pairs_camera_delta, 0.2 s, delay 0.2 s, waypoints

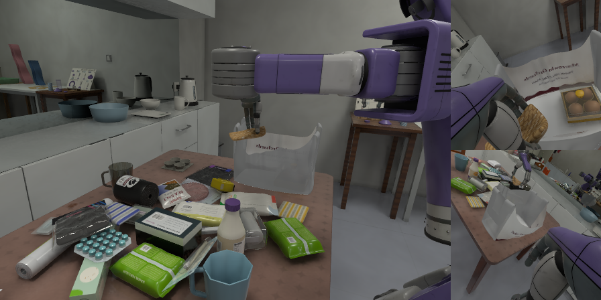R 632 -196 1191, -3 96 26, -99 0 -11, 31, tips 15 15 124, 15 79 125, 6 43 74, -10 40 66. L 108 -75 952, 10 96 24, -6 25 -97, 54, tips 16 -16 124, 21 -90 126, 4 -79 126, -12 -80 121. Base. Camera 465, 4 -95 -31

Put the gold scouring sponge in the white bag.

R: position x=+0 y=+1 z=+0 rotation rx=+0.0 ry=+0.0 rz=+0.1 grip=+1 thumb thumb_x=+0 thumb_y=+1 thumb_z=+0 index index_x=+0 index_y=+0 index_z=+0 middle middle_x=+0 middle_y=+0 middle_z=+0 ring ring_x=+0 ring_y=+0 ring_z=+0 | L: position x=+35 y=-12 z=+42 rotation rx=+0.8 ry=+6.4 rz=+4.0 grip=-3 thumb thumb_x=-1 thumb_y=-3 thumb_z=+0 index index_x=+0 index_y=+1 index_z=+0 middle middle_x=+0 middle_y=+2 middle_z=-1 ring ring_x=+0 ring_y=-1 ring_z=+0 | base forward=+0 left=+0 turn_left=+0.0
